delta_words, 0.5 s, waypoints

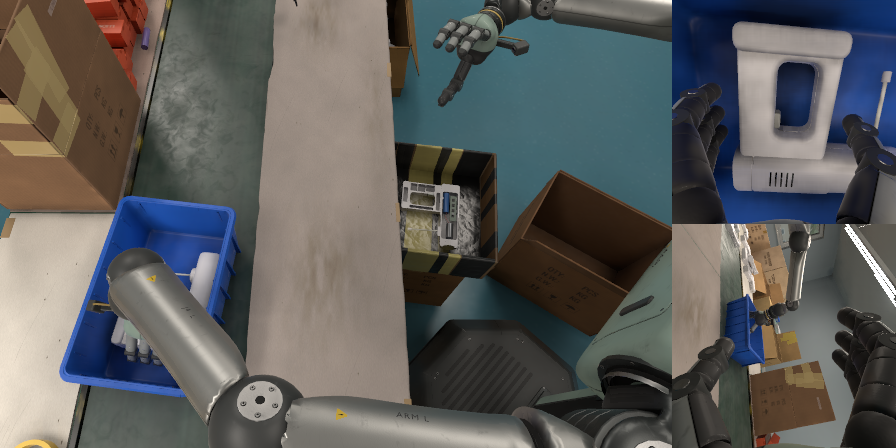R 207 634 590, -58 -6 -82, -9 -99 14, 100, tips 0 -59 145, 23 58 147, 0 58 147, -23 57 147. L -335 889 196, -21 98 3, 12 0 99, 117, tips 0 68 145, 23 -66 147, 0 -66 147, -23 -66 147. Camera 1686, 1 91 42, 100 -1 0

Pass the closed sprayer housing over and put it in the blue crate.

R right 0 open 1t500500500i500500500m500500500r500500500 L right 6 up 83 tipaway 0 open 9t500506501i500493500m500493500r500493500
